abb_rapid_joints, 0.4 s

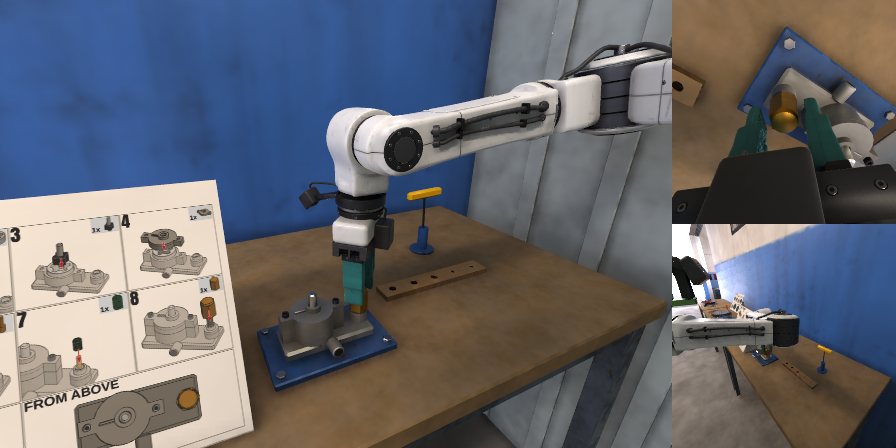R joints 27 87 -100 120 82 -82 -136, 755 197 85, 0 0 -100, -77 64 0, 38. Torso joints 421. Base. Camera 354 363 364, 88 -29 -37, -31 -95 -2
MoveAbsJ [26.9,87.3,-100.4,120.3,82.3,-82.4,-135.8], vmax, fine, tool0;
g_MoveTo 37.9;
Set_torso [421.1];
Set_base [0.0,0.0,0.0];

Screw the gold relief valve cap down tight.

MoveAbsJ [26.9,87.1,-100.6,120.1,82.0,-82.3,-135.7], vmax, fine, tool0;
Set_base [-0.1,0.0,0.0];
